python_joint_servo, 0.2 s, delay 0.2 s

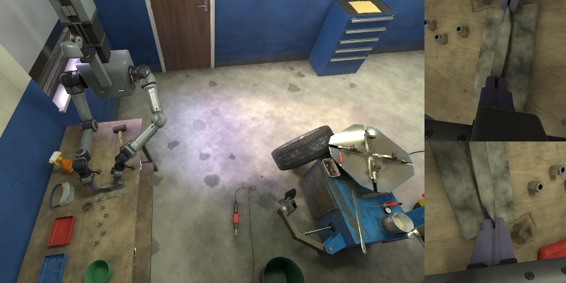R joints 30 -5 -6 74 0 -81 87, 670 -152 221, 38 8 -92, 90 17 39, 4. L joints 59 18 -71 70 -45 -23 30, 644 -17 224, 42 -45 -79, -90 -17 -39, 4. Torso joints 545. Base. Camera 1262 593 1571, -55 6 -84, 10 99 0
right.servo_j([0.524, -0.088, -0.099, 1.290, -0.007, -1.419, 1.516])
right.gripper.move(0.004)
left.servo_j([1.025, 0.314, -1.232, 1.214, -0.780, -0.402, 0.523])
left.gripper.move(0.004)
torso.move(0.545)
base.move(0.000, 0.000, 0.000)

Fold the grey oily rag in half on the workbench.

right.servo_j([0.522, -0.074, -0.110, 1.163, -0.046, -1.159, 1.561])
right.gripper.move(0.000)
left.servo_j([1.004, 0.287, -1.335, 1.102, -0.548, -0.360, 0.380])
left.gripper.move(0.006)
